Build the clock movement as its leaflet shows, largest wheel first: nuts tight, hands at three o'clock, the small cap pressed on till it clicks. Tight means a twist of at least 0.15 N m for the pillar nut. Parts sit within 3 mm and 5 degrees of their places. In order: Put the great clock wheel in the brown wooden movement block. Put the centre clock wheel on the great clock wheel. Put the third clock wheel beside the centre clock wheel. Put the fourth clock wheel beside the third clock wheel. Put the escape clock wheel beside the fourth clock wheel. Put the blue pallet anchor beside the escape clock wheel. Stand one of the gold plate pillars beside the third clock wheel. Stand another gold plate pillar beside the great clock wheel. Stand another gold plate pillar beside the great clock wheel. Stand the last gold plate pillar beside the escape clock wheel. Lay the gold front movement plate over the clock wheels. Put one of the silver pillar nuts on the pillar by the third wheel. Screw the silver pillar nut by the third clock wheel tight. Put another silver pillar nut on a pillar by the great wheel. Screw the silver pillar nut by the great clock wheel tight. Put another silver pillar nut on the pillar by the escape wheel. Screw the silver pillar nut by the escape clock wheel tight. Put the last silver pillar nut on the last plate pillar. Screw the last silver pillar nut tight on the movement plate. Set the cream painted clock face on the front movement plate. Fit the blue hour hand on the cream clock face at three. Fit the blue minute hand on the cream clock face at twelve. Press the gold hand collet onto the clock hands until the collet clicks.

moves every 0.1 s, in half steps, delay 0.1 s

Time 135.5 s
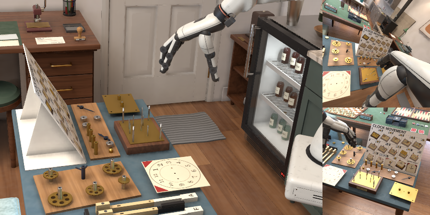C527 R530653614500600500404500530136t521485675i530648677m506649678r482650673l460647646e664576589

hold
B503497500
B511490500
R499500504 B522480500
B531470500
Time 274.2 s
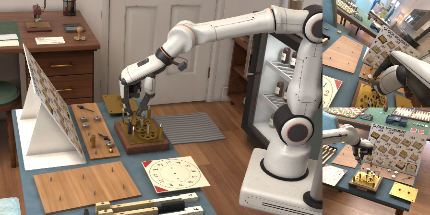C527 R489693620495600499401495487000t521550676i523579678m509564589r486561579l469559572e627614634

R502506500
R500508502
R500508502
hold
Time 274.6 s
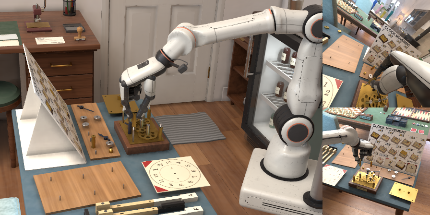C527 R490695620495600499401495487000t522550676i523579678m509564589r486561579l469559572e627614634

hold
hold
R502502501
R502504501
hold
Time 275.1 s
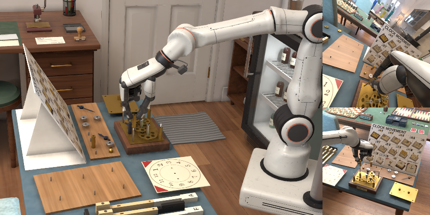C527 R490696620495600499401495487000t522550677i523579678m509564589r486561579l469559572e627614634

hold
hold
R502510500
R502522500
R502532501
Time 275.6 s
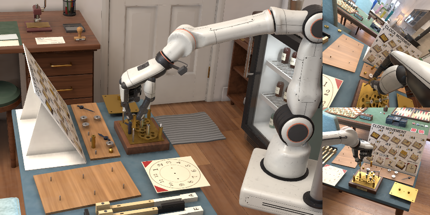C527 R490697620495600499401494487000t522550676i523579678m509564589r486561579l469559572e627614634

R500534502
R502538501
R502536501
R502530501
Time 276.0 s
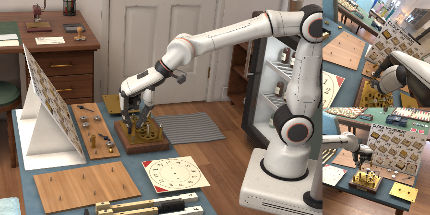C527 R490705620495600499401495487000t522551676i523580678m509564589r486561579l469559572e625614634

R502524500
R502512500
hold
hold
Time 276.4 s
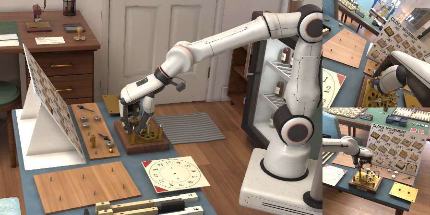C527 R489710620495600499401495487000t522551676i523580678m509564589r486561579l469559572e623614634

Rt502508498i501491498
Rt501503499i501497499
Rt500499500i500501500
Rt500499500
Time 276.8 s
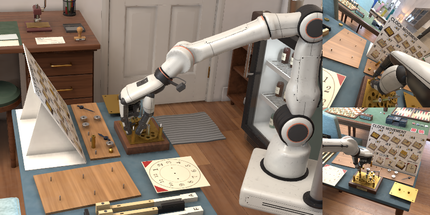C527 R490710620495600499401494487001t521551676i523581679m509564589r486561579l469559572e623614634

Rt500498500i499502500
Rt500498500
Rt500494500i499507499m500499502r500499502l500499502
Rt500496500m500501505
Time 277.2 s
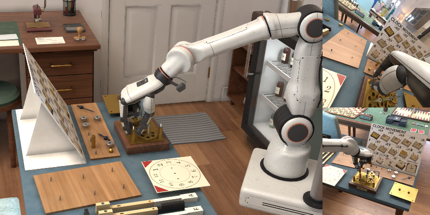C527 R490710619495600499401495487004t521548677i522583679m509564589r486561579l469559572e623614634

Ri499505500m500499507r500497508l501497507
Rm500498511r500498506l501498505
Rl501497505
Rm499501505r500500503l501498504
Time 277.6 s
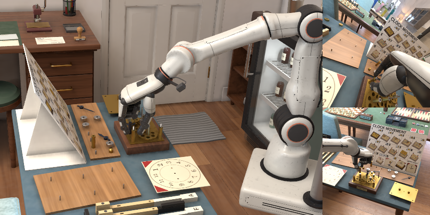C527 R490710620495600499401495487010t521545677i522589678m509562599r486558587l469556579e623614634

Rm499500503r500500503
Rm500500503r500500503
Rr500500503l501501502
R502498501t500498500i500502500m500500502r500500503
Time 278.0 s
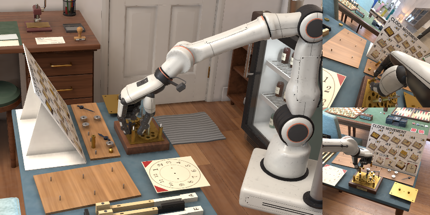C527 R490710620495600499401495487010t521544677i522589678m509562604r486558590l470554582e623614634

R502490501t500497500r500500503l500501502
R502478501r500499502
R500460502
R498448500
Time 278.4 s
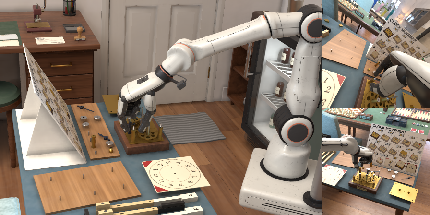C527 R490707620495600499401494487013t521542677i522590678m509562606r486557593l470555584e624614634

R482442500
R460446498
R429464497
R406484495
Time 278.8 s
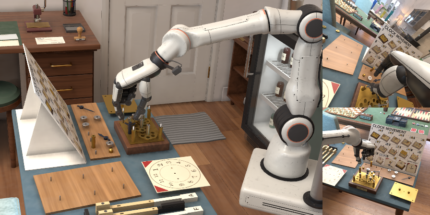C527 R483695619494600499401494487014t521541677i522590678m509562606r486557594l470555584e623614634

R398512495
R402532496
R425552496
R448562499
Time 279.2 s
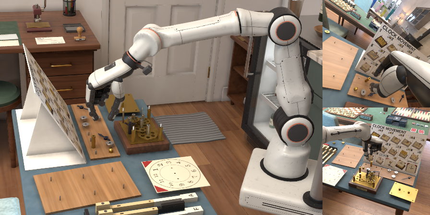C527 R462699618496600499401496487014t521541677i522590678m509562606r486557594l470555584e601618633

R475552500
R492534500
R502514500
hold
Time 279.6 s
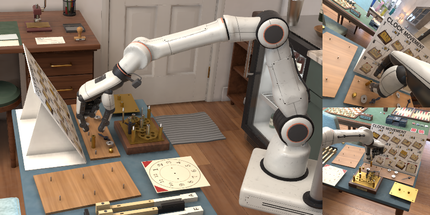C527 R457709618496600499401496487014t521541677i522590678m509562606r486557594l470555584e592621633

hold
hold
R501506504
R501514504
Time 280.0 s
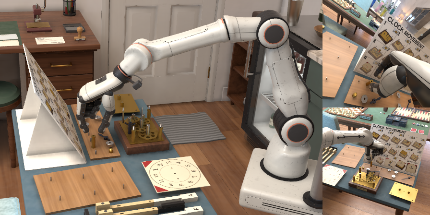C527 R457710617495600499401495487014t521541677i522590678m509562606r486557594l470555584e592621633

R500522502
R502524501
R502522501
R502516501
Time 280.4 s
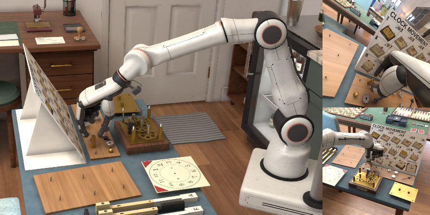C527 R456715618495600499401495487014t521541677i522590678m509562606r486557594l470555584e591621633

R502508500
hold
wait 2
Rt500505500i500494500
hold
